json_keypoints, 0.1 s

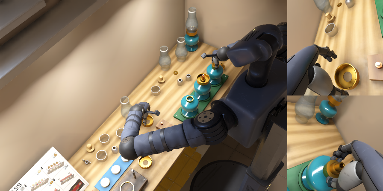R 442 -307 156, 1 1 -100, 72 -69 0, 37, tips 14 20 124, 24 72 125, 6 73 125, -10 43 56, -22 42 51. L 527 186 67, 0 1 -100, -63 78 1, 83, tips 15 3 124, 24 -96 125, 7 -96 125, -10 -40 66, -21 -39 60. Base. Camera -246 708 1479, 50 -34 -79, -68 -73 -11
{"right": {"points": [440.8, -308.5, 275.6, 421.1, -287.5, 155.7, 462.1, -327.0, 155.6], "thumb": [13.6, 20.3, 124.1], "index": [24.1, 71.5, 125.4], "middle": [6.4, 72.8, 125.2], "ring": [-10.2, 43.4, 55.7], "little": [-22.0, 42.0, 51.1]}, "left": {"points": [526.9, 185.9, 187.1, 494.5, 226.7, 67.4, 559.1, 146.3, 66.8], "thumb": [14.9, 2.5, 124.5], "index": [23.9, -95.8, 125.2], "middle": [6.5, -95.5, 125.0], "ring": [-9.9, -40.3, 65.8], "little": [-21.0, -39.3, 59.6]}, "base": [0.0, 0.0, 0.000]}

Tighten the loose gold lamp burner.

{"right": {"points": [440.1, -309.1, 273.5, 426.9, -293.3, 153.4, 454.4, -325.4, 153.6], "thumb": [14.4, 37.6, 120.2], "index": [22.9, 64.1, 124.2], "middle": [5.9, 64.0, 123.0], "ring": [-10.3, 43.7, 55.5], "little": [-21.3, 41.1, 51.7]}, "left": {"points": [527.1, 185.3, 187.2, 494.6, 226.3, 67.4, 559.2, 145.8, 66.9], "thumb": [15.0, 2.2, 124.4], "index": [23.9, -96.0, 125.1], "middle": [6.5, -95.7, 125.0], "ring": [-10.2, -40.4, 65.4], "little": [-20.7, -39.3, 59.8]}}
